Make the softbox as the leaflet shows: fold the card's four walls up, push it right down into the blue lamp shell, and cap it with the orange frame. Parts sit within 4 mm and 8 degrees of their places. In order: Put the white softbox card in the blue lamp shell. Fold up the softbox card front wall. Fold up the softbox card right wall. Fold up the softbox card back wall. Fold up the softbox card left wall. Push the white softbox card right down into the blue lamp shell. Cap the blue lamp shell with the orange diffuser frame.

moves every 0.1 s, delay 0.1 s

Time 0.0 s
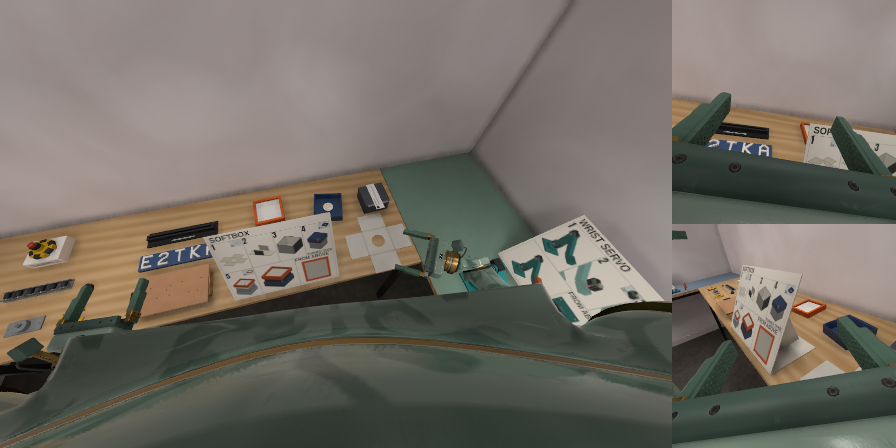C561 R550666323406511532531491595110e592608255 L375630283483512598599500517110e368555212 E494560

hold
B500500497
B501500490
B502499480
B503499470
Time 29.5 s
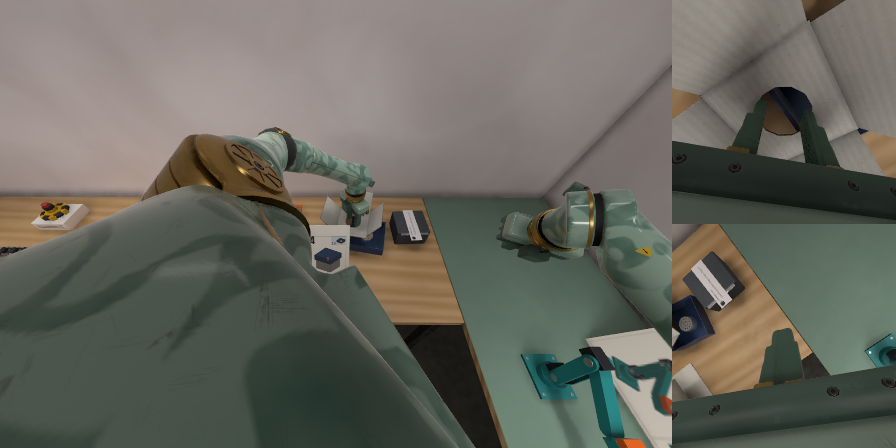C551 R597608324518589542592500460000e590559228 L515669390500600500557500418037e467571357 E563551

R500500499
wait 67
L508499494
L517499488
L527499483
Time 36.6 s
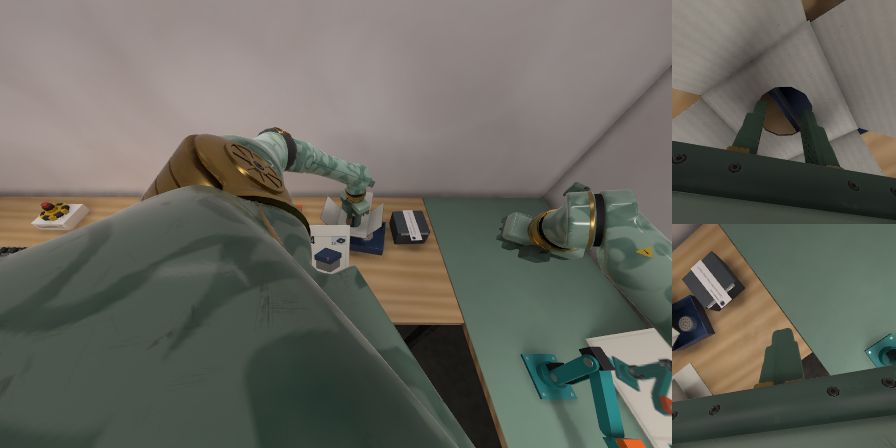C551 R597608324518589542592500460000e590559228 L519669388500600500557500418037e469571357 E563551

L530499480
L527499482
L519499487
L510499493
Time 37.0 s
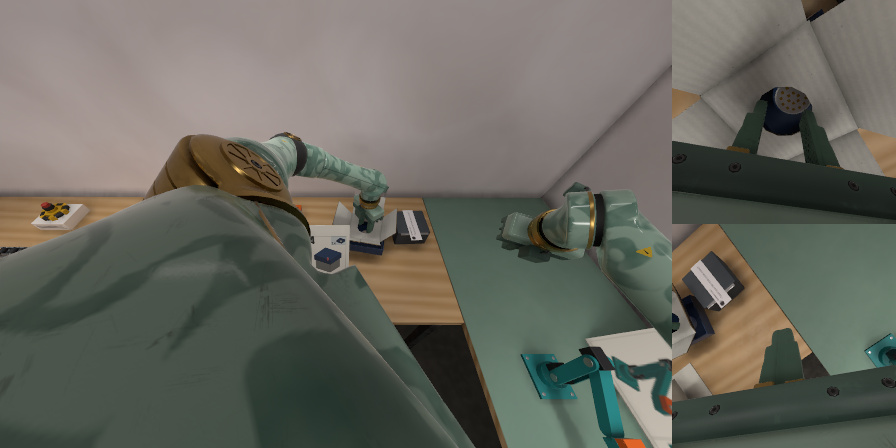C551 R597608324518589542592500460000e590559228 L529669382500600500557500418037e474574357 E563551

hold
hold
hold
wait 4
L498505500500499501500
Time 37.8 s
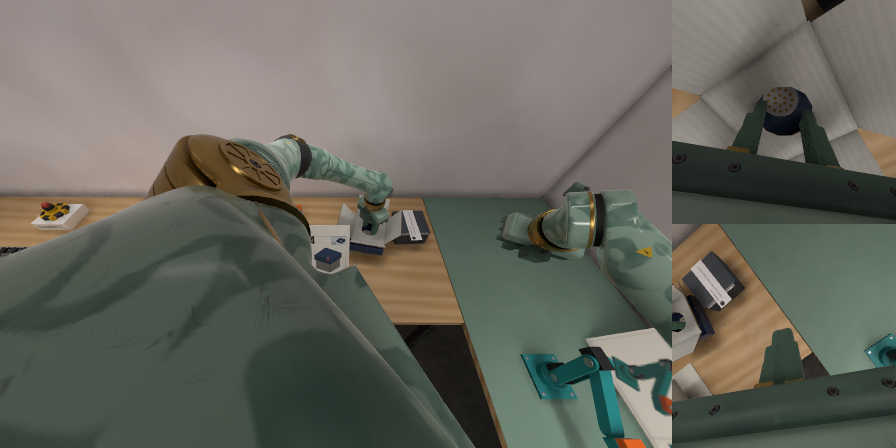C551 R597608324518589542592500460000e590559228 L530669381500600500557500418037e475574356 E563551

L496511501
L497513501500499500500
L499512501
L499509499
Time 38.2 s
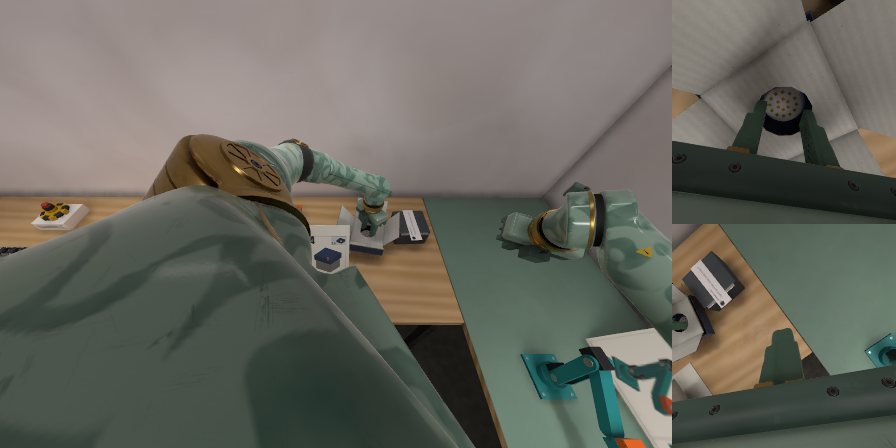C551 R597608324518589542592500460000e590559228 L529674382500600500558500419037e477577355 E563551

L499507499
hold
L500502500
hold
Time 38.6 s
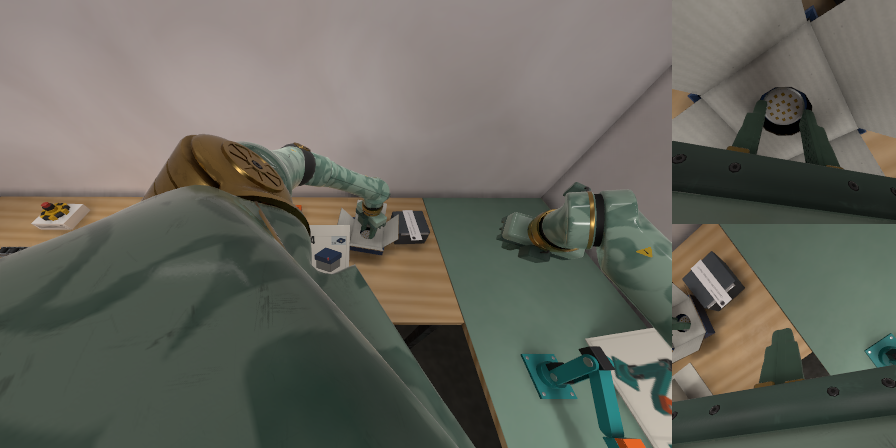C551 R597608324518589542592500460000e590559228 L529675382500600500558500419037e477578355 E563551

L500501500500500500494
hold
hold
hold
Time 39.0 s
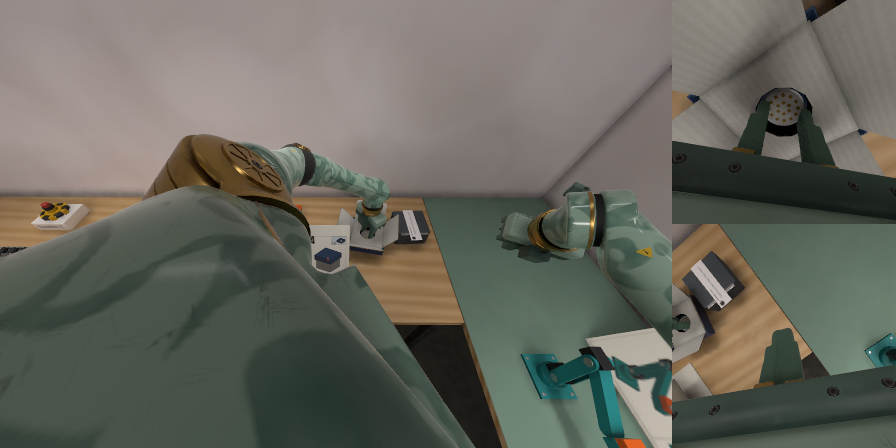C551 R597608324518589542592500460000e590559228 L529675381500600500558500418031e477578354 E563551

L500497499
L500492500
L500491500e498492504
L500496500
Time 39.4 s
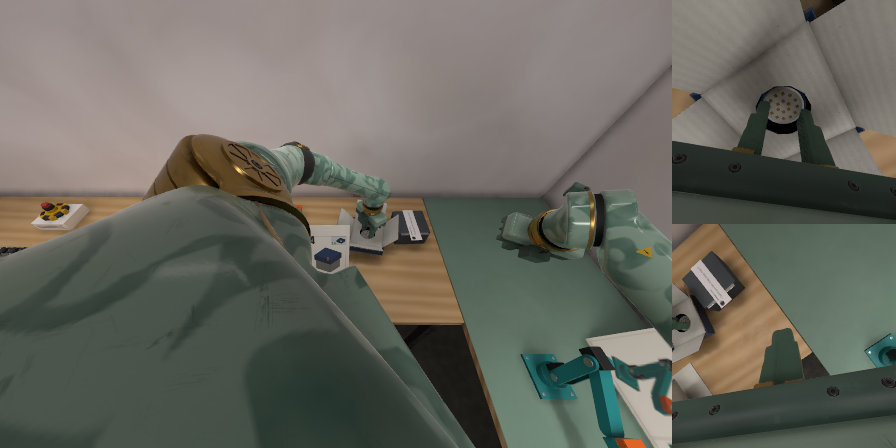C551 R597608324518589542592500460000e590559228 L529673381500600500558500418031e477576355 E563551

L499500500500500500540
L500500499500500500540
L500499500500500500537
hold
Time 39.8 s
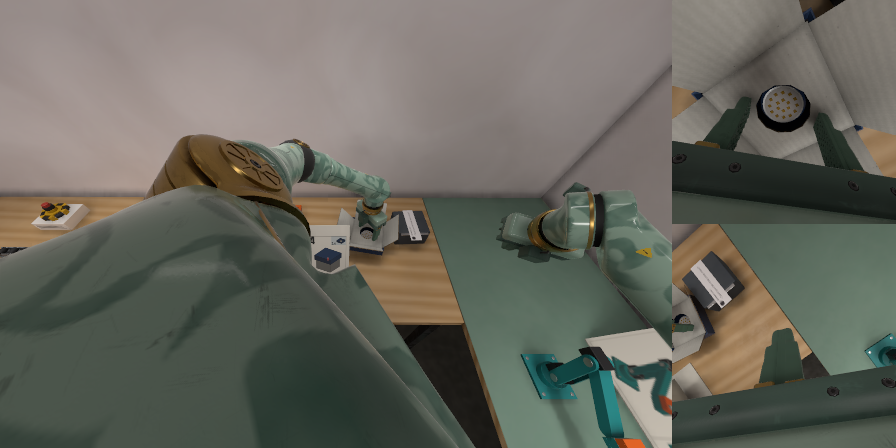C551 R597608324518589542592500460000e590559228 L529673382500600500558500418071e477576355 E563551

hold
hold
hold
hold
hold
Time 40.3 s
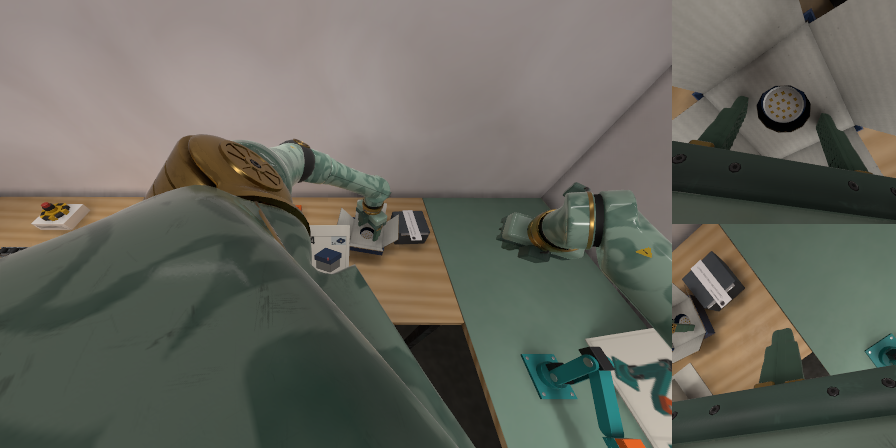C551 R597608324518589542592500460000e590559228 L529673382500600500558500418076e477576355 E563551

hold
L499502499
L499506499
L500508499
L500508500
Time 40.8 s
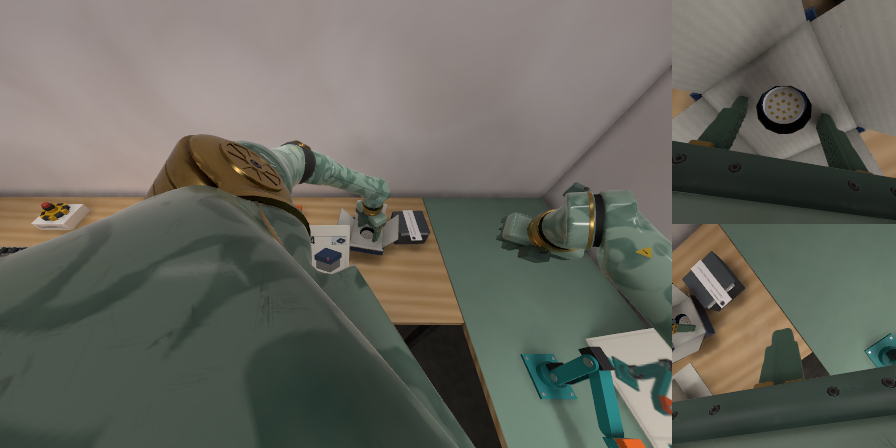C551 R597608324518589542592500460000e590559229 L529675382500600500558500418076e478577355 E563551

L500511500
L500514500
L500517500
L500519500
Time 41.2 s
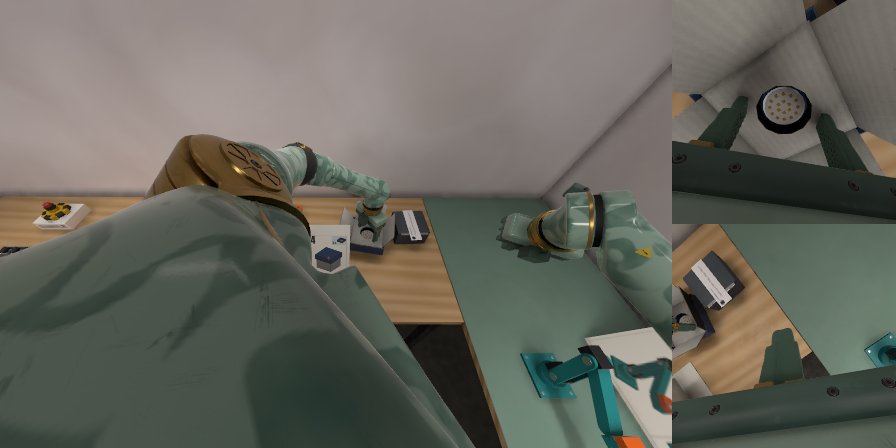C551 R597608324518589542592500460000e591560230 L530675383500600500558500418076e479578356 E563551

L500519499
L500513499
hold
hold
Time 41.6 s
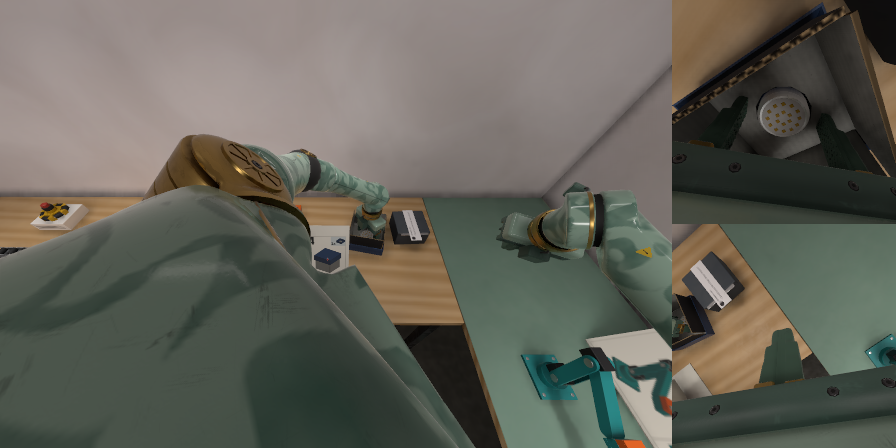C551 R597608324518589541592500460000e590559228 L529680382500600500558500418076e480581353 E563551

hold
L500503500
L500506500
L500507499
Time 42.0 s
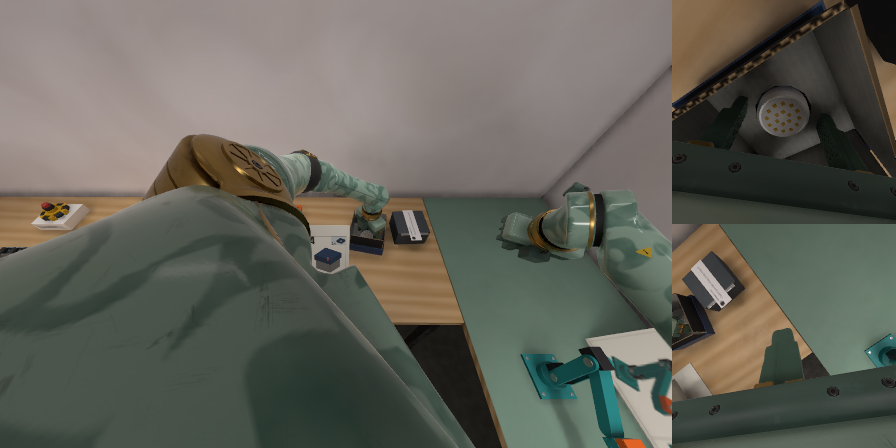C551 R597608324518589542592500460000e590559228 L529681382500600500558500418076e481581352 E563551

L499507499
L499506499
hold
hold
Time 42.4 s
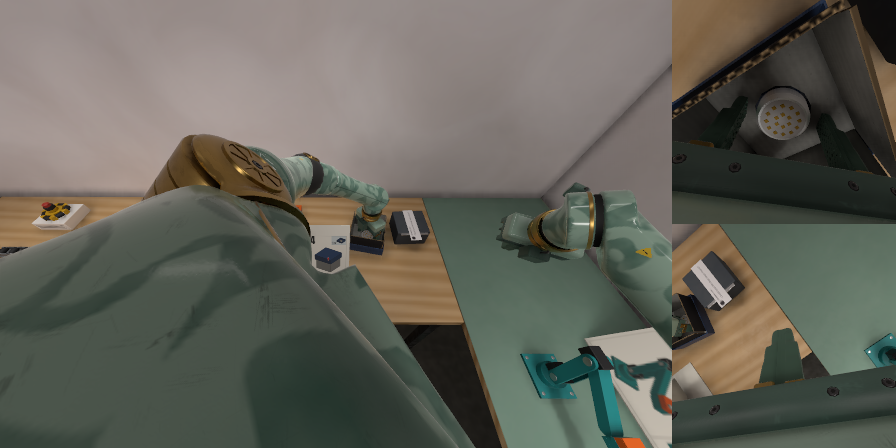C551 R597608324518589542592500460000e590560229 L530682382500600501558500418076e482582352 E563551

L499495499499500500492
L499483499
L500467501
L500458500
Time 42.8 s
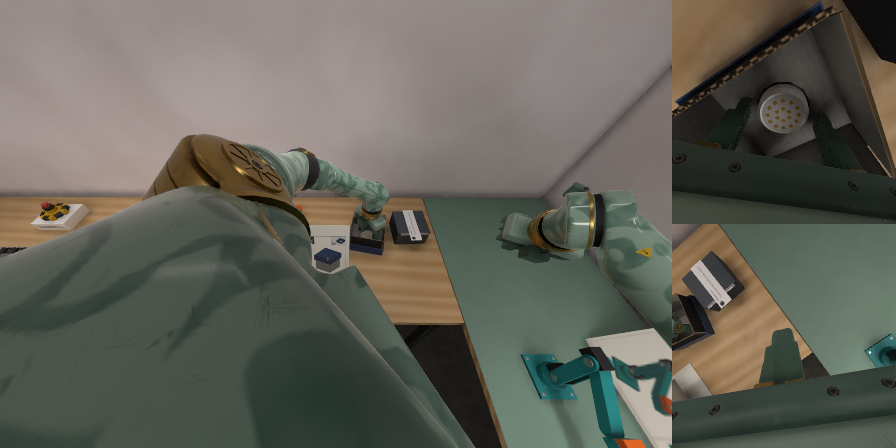C551 R597608324518589541592500460000e590559228 L529675381500600500558500418068e477578354 E563551

L499453500
L498454500500500501468
L490464503
L480476506500499500500
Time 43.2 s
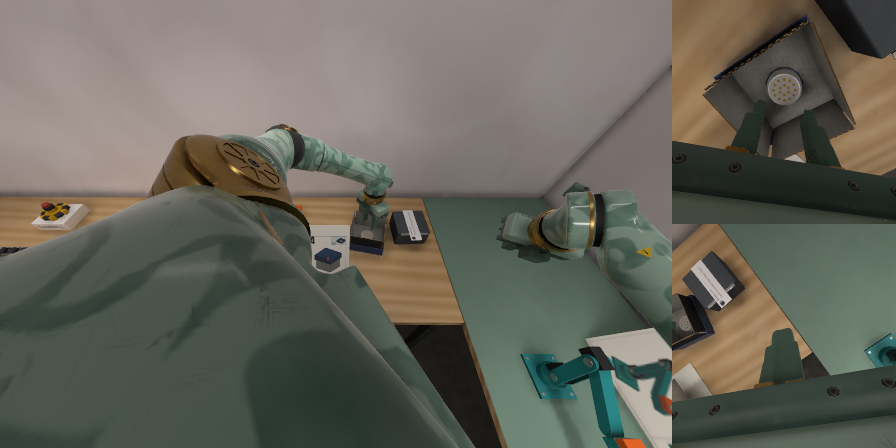C551 R597608324518589542592500460000e590559228 L527657382500600501558501419036e469567359 E563551

L465487510501495499500
L455493514504489498500
L450498516506483497500
L449500517508478496500
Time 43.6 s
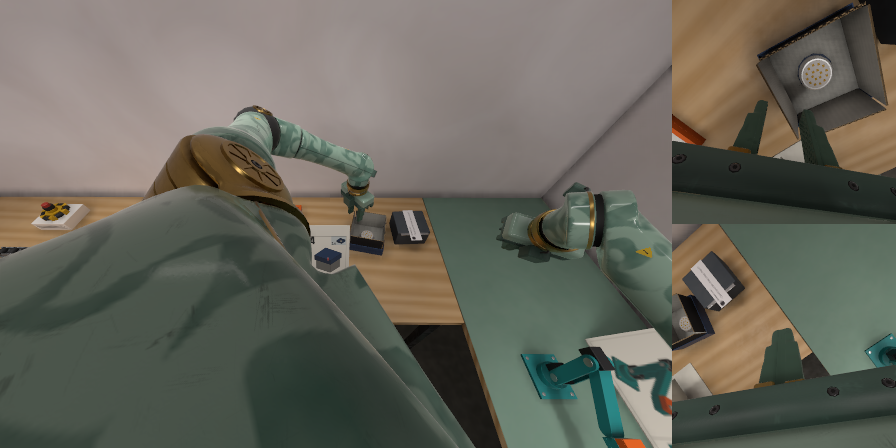C551 R597608324518589542592500460000e590559228 L511654387502600506569503428036e456559359 E563551

L449502517510476495500
L449503517510476495500
L450504517510477495500
L449506517510476495500
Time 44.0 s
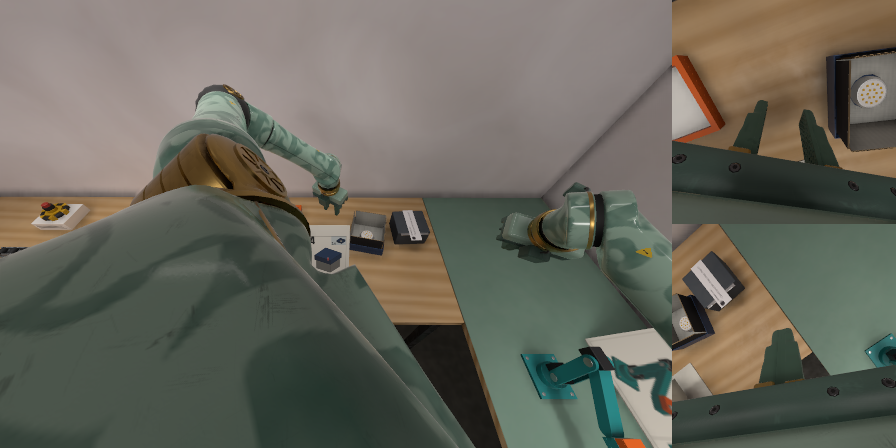C551 R597608324518589542592500460000e590559228 L487656395504597524592506460036e445549358 E563551

L449508517510476495500
L450511517510476495500
L452518517510476495500
L457523515509477495500
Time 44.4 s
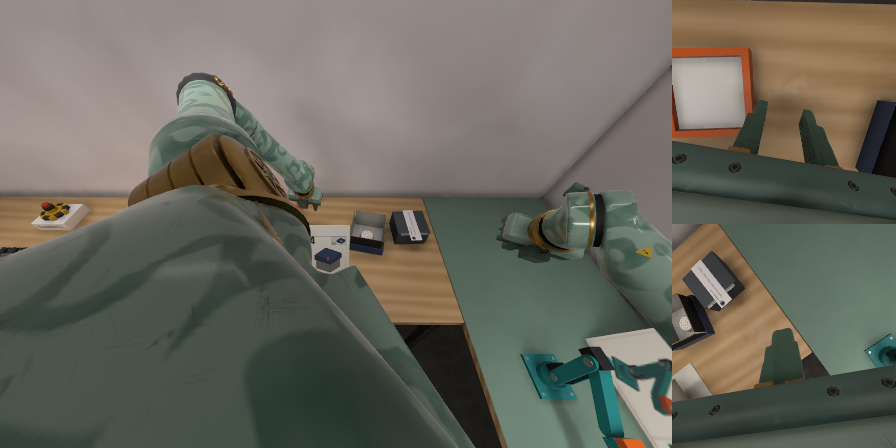C551 R597608324518589542592500460000e590559228 L469661401501593536599503490036e442547357 E563551

L471525509507484497500
L485523504504492499500
L495514502
hold
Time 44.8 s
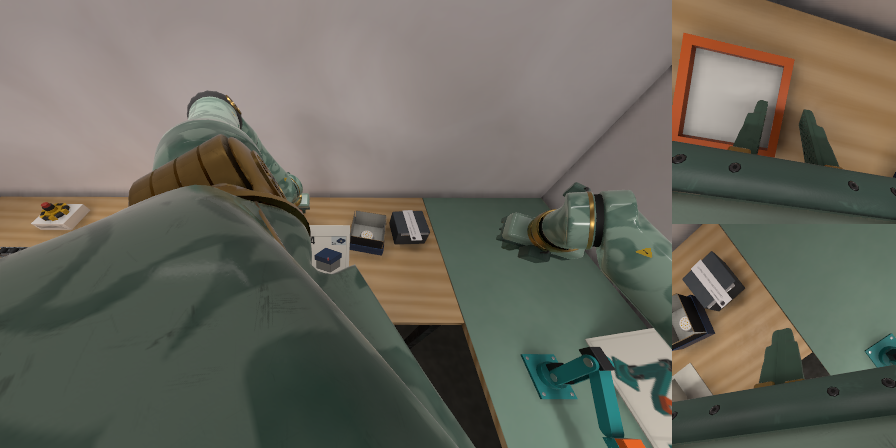C551 R597608324518589542592500460000e590559228 L461670403498591542600500505036e443554356 E563551

L500500500
hold
L500501500
L500510501
L500519502501499500500
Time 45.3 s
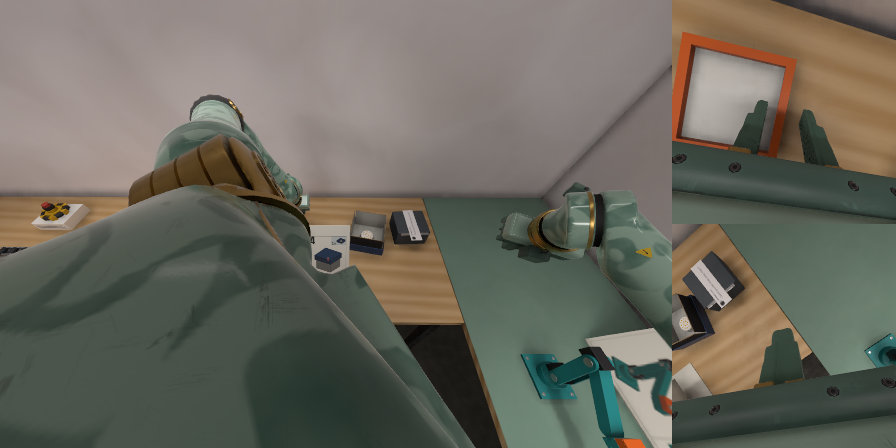C551 R597608324518589542592500460000e590559228 L460673404498591542600500505036e444556356 E563551

L500521501
L500517500e509516499
L500509499
L501502500
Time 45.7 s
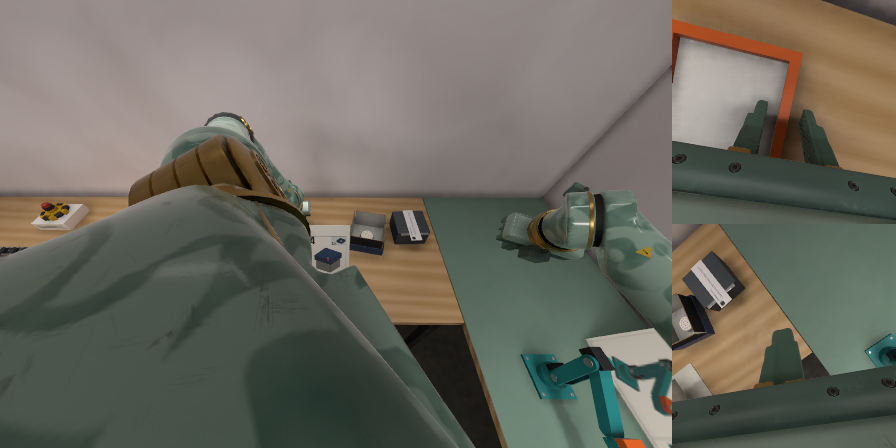C551 R597608324518589542592500460000e590559228 L461678404497590542600500506036e447562356 E563551

L500500500500500500464
hold
hold
hold
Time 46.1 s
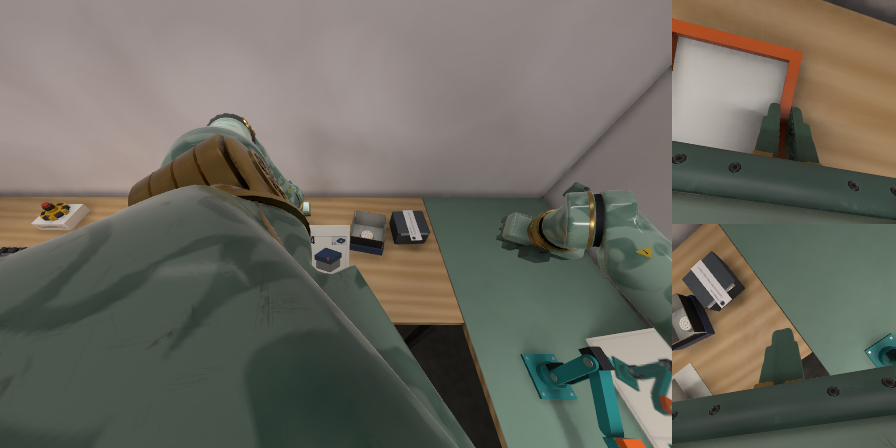C551 R597608324518589542592500460000e590559228 L461678404497590543600500506011e447563356 E563551

hold
L500495499
L500488499
L501478500
L505470499
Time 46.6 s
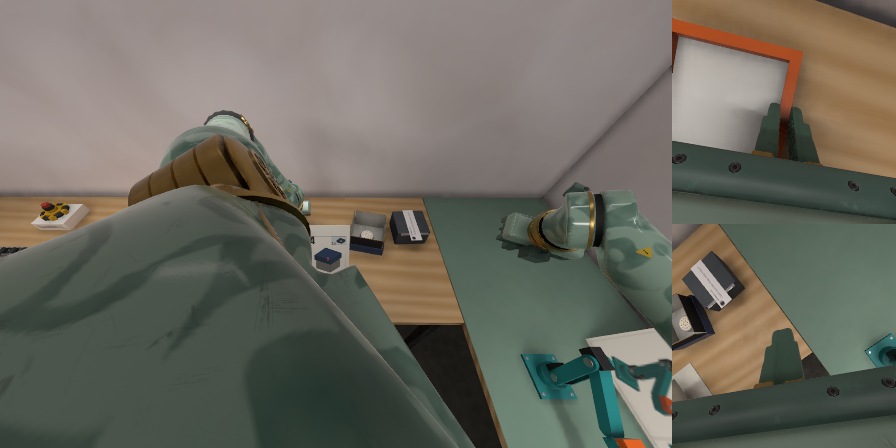C551 R597608324518589542592500460000e590559228 L461675404497590543600500506011e445558356 E563551

L514463495500501500500
L525461492
L535465489500503500500
L542471487500504500500
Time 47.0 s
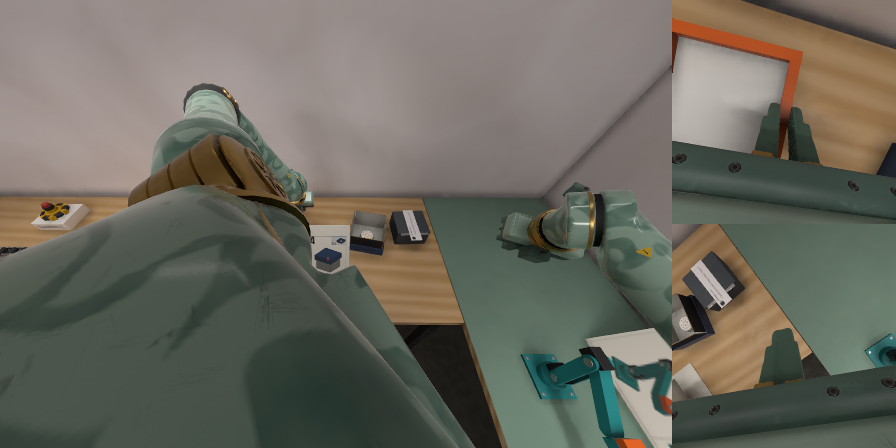C551 R597608324518589542592500460000e590559228 L468660402498590543600500505011e442547357 E563551

L546478485500505500500
L549483485499505500500
L550488484499505500500
L550491484500504500500
